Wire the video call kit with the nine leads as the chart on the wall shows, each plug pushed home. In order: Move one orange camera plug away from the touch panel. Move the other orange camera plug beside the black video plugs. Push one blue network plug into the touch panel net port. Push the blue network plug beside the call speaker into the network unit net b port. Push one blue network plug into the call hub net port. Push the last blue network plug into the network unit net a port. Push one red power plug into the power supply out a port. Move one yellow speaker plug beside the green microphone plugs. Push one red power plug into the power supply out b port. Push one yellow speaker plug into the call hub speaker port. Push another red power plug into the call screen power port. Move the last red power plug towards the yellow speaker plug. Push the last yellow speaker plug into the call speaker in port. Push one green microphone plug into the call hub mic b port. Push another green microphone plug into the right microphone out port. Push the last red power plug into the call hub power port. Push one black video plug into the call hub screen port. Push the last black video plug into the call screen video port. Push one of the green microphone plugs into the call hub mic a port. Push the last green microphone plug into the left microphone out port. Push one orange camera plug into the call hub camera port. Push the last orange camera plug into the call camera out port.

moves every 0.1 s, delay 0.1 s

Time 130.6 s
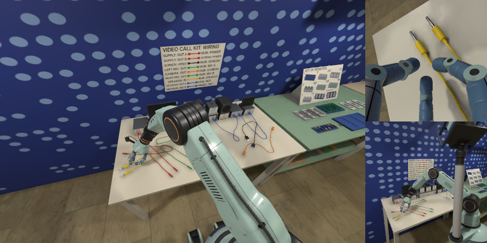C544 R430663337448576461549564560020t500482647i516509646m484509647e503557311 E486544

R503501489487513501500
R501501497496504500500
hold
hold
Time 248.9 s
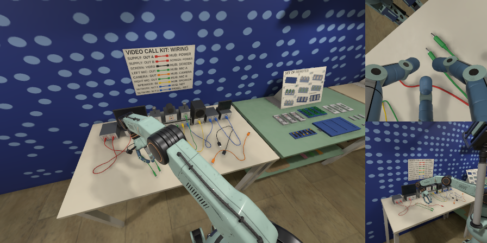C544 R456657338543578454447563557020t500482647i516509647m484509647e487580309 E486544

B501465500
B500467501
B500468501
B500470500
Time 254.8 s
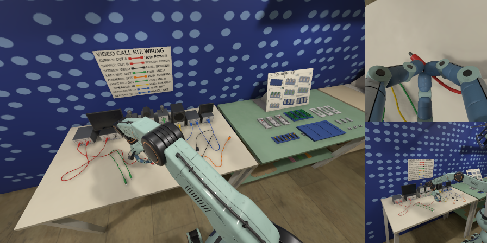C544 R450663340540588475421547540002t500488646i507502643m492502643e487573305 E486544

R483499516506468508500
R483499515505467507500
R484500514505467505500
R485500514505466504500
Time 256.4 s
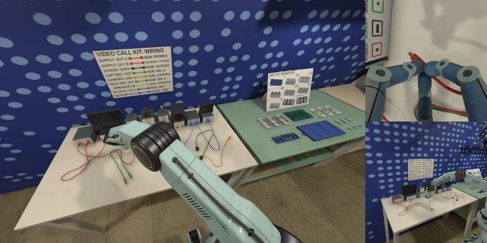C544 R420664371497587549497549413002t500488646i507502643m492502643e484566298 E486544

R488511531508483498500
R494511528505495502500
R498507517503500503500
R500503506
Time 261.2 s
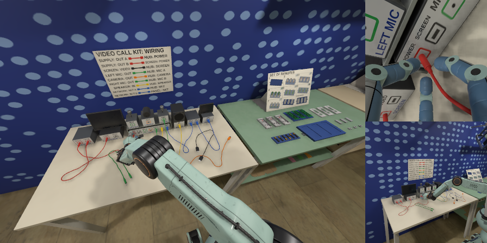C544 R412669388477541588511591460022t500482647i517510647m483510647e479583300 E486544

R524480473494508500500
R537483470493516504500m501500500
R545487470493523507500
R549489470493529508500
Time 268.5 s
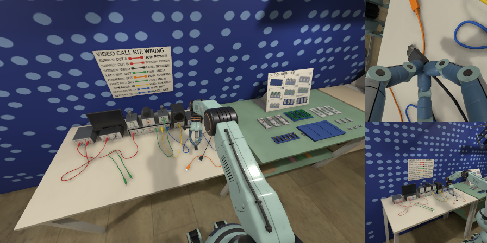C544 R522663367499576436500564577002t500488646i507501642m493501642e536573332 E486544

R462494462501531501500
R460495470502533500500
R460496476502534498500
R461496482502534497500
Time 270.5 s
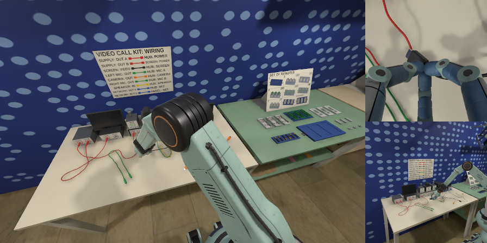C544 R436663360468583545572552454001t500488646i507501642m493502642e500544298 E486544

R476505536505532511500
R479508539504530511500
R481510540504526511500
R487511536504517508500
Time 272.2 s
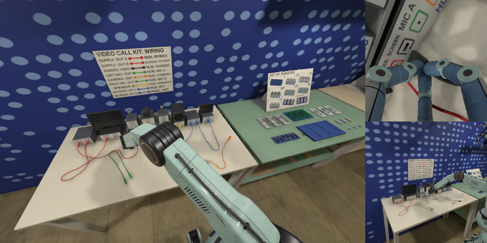C544 R423670388485573567520568430001t500488646i507501642m493502642e486571304 E486544

R499497503496510499500
hold
R499500500499502500500
hold
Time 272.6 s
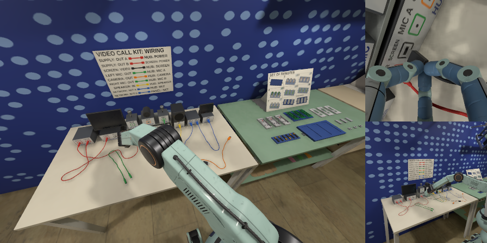C544 R423669389492575565514566426001t500488646i507501642m494502642e485574304 E486544

hold
R499500501
R499500503
R499500504
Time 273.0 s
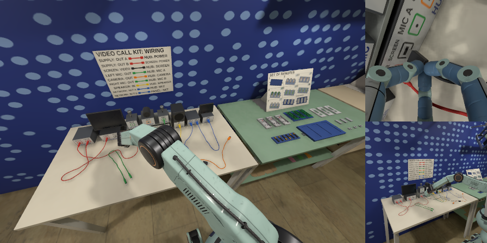C544 R422669389492576565513565426001t500488646i507501642m494502642e485574304 E486544

R499500504
R499500504
R499499504
hold
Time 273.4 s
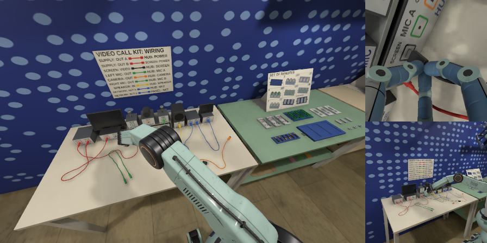C544 R422669390492576565513565425001t500488645i507502642m494502642e485576304 E486544

hold
hold
hold
R500501501506500501500
R501502501512500503500
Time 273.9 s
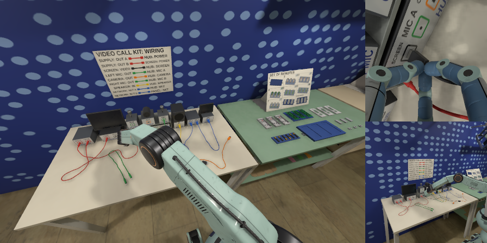C544 R422669391492576565514565425001t500489645i507502642m494502642e485576304 E486544

R500502500514500504500t500497502
R499501500515500504500t500495503
R499502500515500503500t500496502
R499502500515500503500t500499500
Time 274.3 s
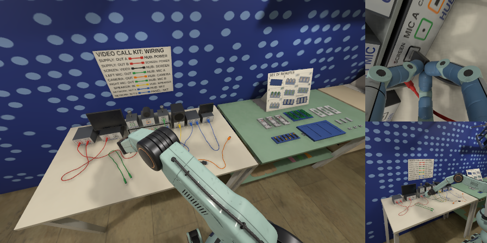C544 R422670391489562578510579439003t500486647i508502642m494503642e483576303 E486544

R499502501514500504500t500501499
R499502502513500504500
R499501505509500503500
R498500508504500501500
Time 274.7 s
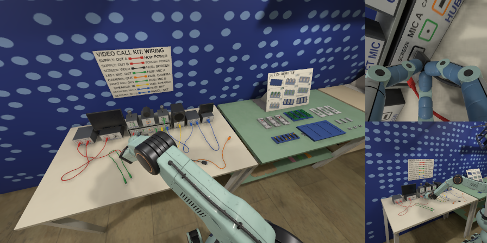C544 R422670391487544589506590456003t500486647i508502642m494503642e481580302 E486544

R497498511
R497499513
R498500513
R497500514
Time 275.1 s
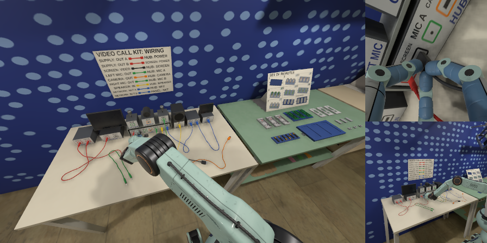C544 R421670393486542590505591459004t500486647i509503642m494503642e481583302 E486544

R498500513
hold
R500500507
R501500502
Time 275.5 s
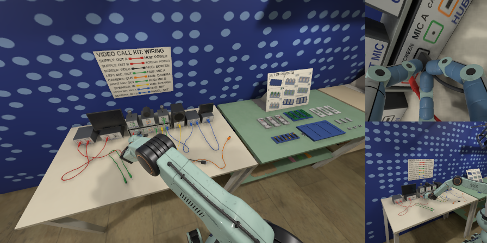C544 R421670394486542590505591459005t500486647i510502642m495504641e481583303 E486544

R502501499
R502501498
hold
hold
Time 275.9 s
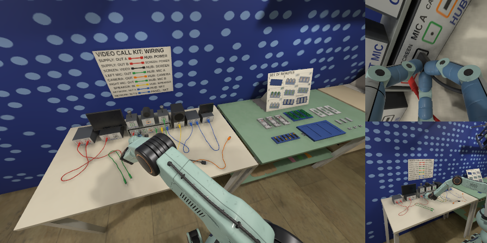C544 R422670392486541590505591459004t500486647i508501642m493502642e481582302 E486544

hold
hold
R500500499
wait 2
Rt500496500i508509505m490508505
R501500498i510511506m489510506
R501499497i511512506m487511506
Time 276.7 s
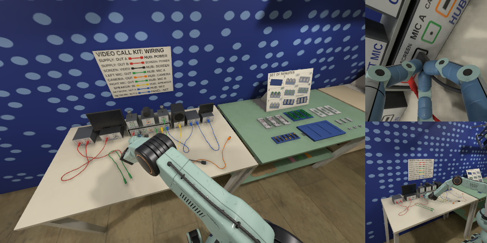C544 R422670392486541590505591459004t500485647i508501643m493502642e481582302 E486544

R501497495i506506502m491508504
R504489488499499499500i500500499
R509482480497499497500i498498499m497502501
R520479473495501497500m500499499
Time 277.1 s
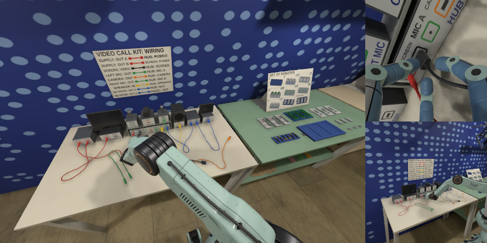C544 R423668389486542590506591459026t500482647i518511647m480513649e481578300 E486544

R531481468493505497500m504496498
R541484465492509498500
R548487463492512498500m504497499
R552489464492515498500
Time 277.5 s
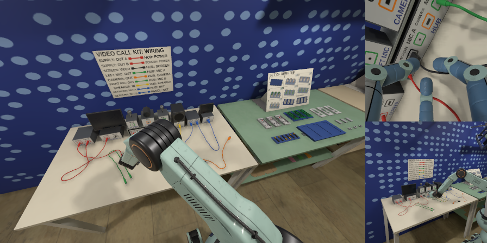C544 R435660375492550586506587451022t500482647i516510647m482511647e486559296 E486544

R553490467492517499500i500499500
R556490472493520500500
R558492478494523500500
R560495489495527501500
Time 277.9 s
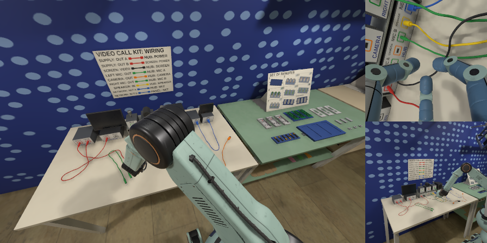C544 R459656361512559580494581441020t500482647i516509647m484509647e492545290 E486544

R562497499496530502500
R561500506498532503500
R560503507498533503500
R559506506498534503500
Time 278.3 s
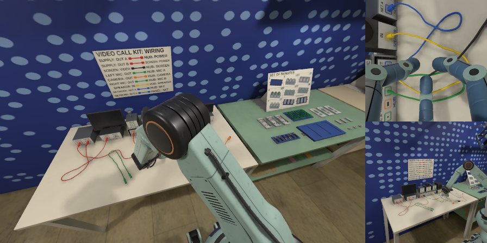C544 R486654358541564565466577446020t500482647i516509647m484509647e499540293 E486544

R560507504498534502500
R561509503498534502500
R561509502499533502500
R560510500499532501500
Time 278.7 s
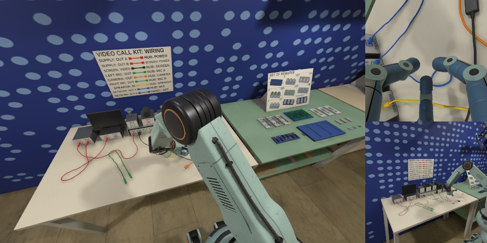C544 R513657360564568537441574468020t500482647i516509647m484509647e507542303 E486544

R557510499499530501500
R552510499499526501500
R546508499499522500500
R539507499500518500500
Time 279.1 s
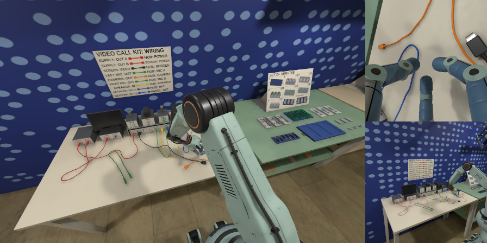C544 R538662358572569505431572496020t500482647i516509647m484509647e518547313 E486544

R529505499500513500500
R516503500500507500500
R505501500
hold
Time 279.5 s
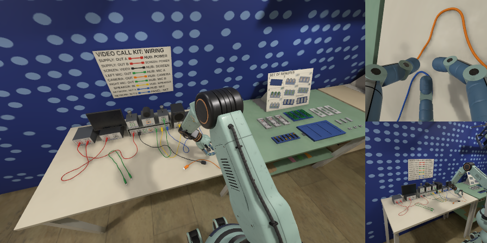C544 R551664358571570490431572510020t500482647i516509647m484509647e525549318 E486544

hold
hold
B500504500
B500511500
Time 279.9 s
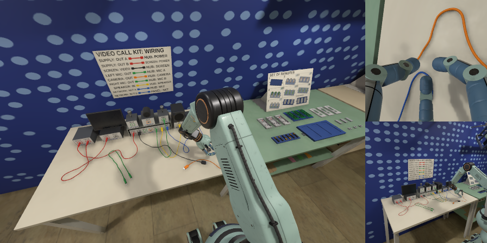C544 R551664358571570490431572510020t500482647i516509647m484509647e525549318 E486544

B499518500
B499524500
B499528500
R500500500 B499531500
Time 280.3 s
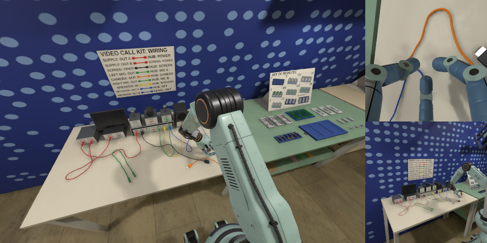C544 R551664358571570490431572510020t500482647i516509647m484509647e525549318 E486544

B499533500
B499533501
B499530501
B499526500
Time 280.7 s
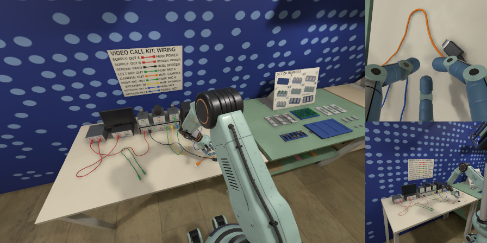C544 R551664358571570490431572510020t500482647i516509647m484509647e525549318 E486544

B499521500
B500514500
B500507500
hold
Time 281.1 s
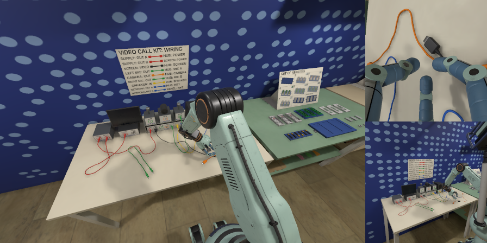C544 R552664358571569490431572510020t500482647i516509647m484509647e526549318 E486544

hold
hold
hold
R502501499t500499500i500501500m499500500
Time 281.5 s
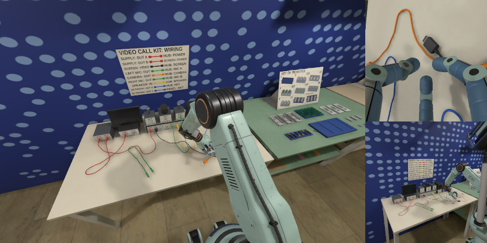C544 R551664358571570490431572510020t500482647i516509647m484509647e525549318 E486544

R514504495500502502500t500494500i505503500m494503500
R526507492501503504500t500494500
R531508490501504504500
R529508490501504504500
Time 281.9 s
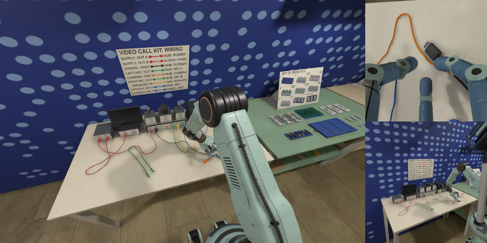C544 R557666356569572489429570512028t500477647i519511647m481511647e529548318 E486544

R517511494i501501500
R506514497
R500512500
R499508500
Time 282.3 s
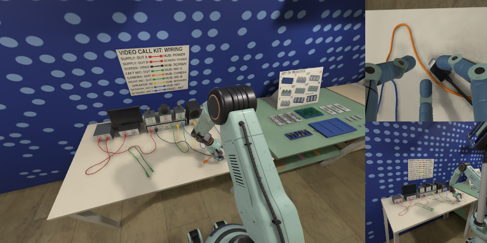C544 R565671353566574487427567515032t500476647i521512647m479512647e534549320 E486544

R499504496500501500500
R498501493500503500500
R497500490500505500500
R496500487500506500500
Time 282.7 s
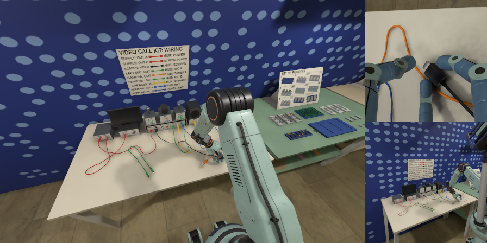C544 R565673351566574485428567517033t500476647i521512647m479512647e533550321 E486544

R496500486500506501500
R497500487500506500500
R498500490499505500500
R498499493499503500500
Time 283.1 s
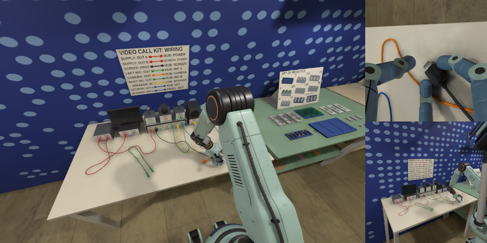C544 R563673345564574480430567523033t500476647i521512647m478512647e533549320 E486544

R499494497
R499488500
R493487506500500499500
R485490511499500498500
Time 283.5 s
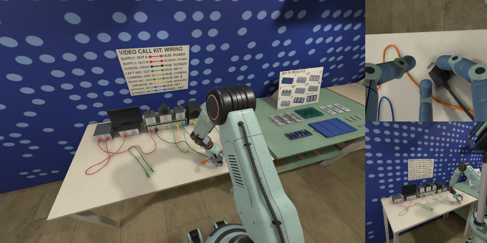C544 R563670344563574478430567525033t500476647i521512647m478512647e533547319 E486544

R482492513499500497500
R482493513499500497500
R483492514499500497500
R484492513499500497500
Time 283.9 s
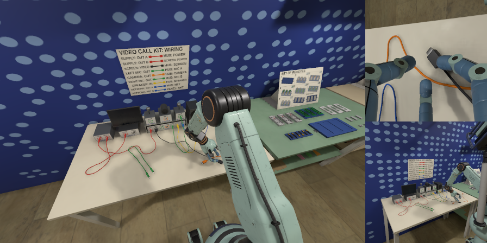C544 R556666349566571477433570524033t500476647i521512647m478512647e529548318 E486544

R490495508
hold
hold
hold
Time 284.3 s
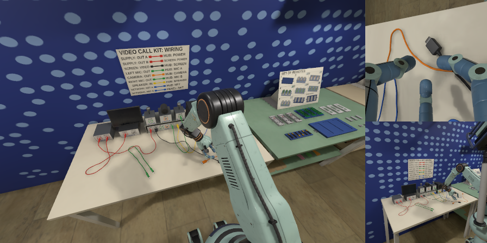C544 R551664352568569476435572523033t500476647i521512647m478512647e526550319 E486544

hold
hold
hold
R500500501
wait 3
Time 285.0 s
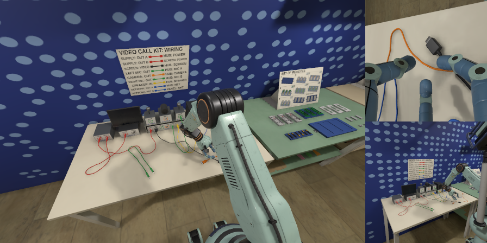C544 R551664353568569476435572523033t500476647i521512647m478512647e527550319 E486544

R508506493501504502500t500505500i495497500m505497500
R515512488502508505500
R514516489502509506500t500505500i495497500m505497500
R509517493502509506500t500503499i496497498m505498498
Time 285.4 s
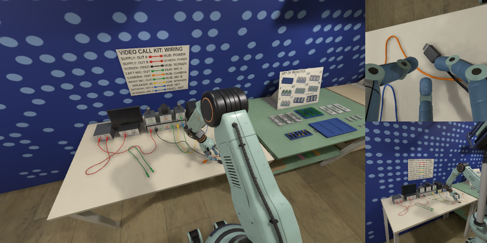C544 R555668349563573473433568530024t500480647i517510647m482510647e529550320 E486544

R505517496503509506500t500511495i487492493m514493493
R503516499503509505500t500504498i494497497m506497497
R501513500502506503500t500508496i489494494m511494494
R500509500t500494503i506504504m494503504
